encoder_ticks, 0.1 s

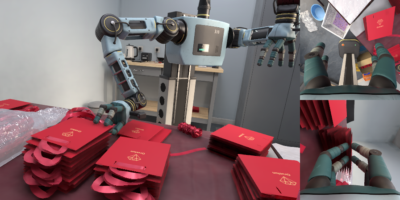R joints 27 91 -92 110 -32 -86 149, 341 -611 831, 62 -78 -10, 6 -8 99, 2, tips 19 -9 130, 19 9 130, -19 9 129, -19 -9 130. L joints 93 8 -73 77 -91 107 -21, 475 -15 1038, 0 0 -100, 0 -100 0, 112, tips 19 66 131, 19 -66 131, -19 -66 131, -19 66 131. Torso joints 658. Camera 893 -769 1057, -84 48 -25, 48 87 6
2351,3082,999,3299,1688,1072,3745,2,19,-9,130,19,9,130,-19,9,129,-19,-9,130,3106,2142,1215,2928,1014,3271,1814,112,19,66,131,19,-66,131,-19,-66,131,-19,66,131,658

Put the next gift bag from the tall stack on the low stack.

2353,3095,1002,3315,1686,1065,3740,0,19,0,126,19,-5,123,-19,-4,123,-19,4,123,3106,2142,1215,2929,1014,3271,1814,112,19,66,131,19,-66,131,-19,-66,131,-19,66,131,658
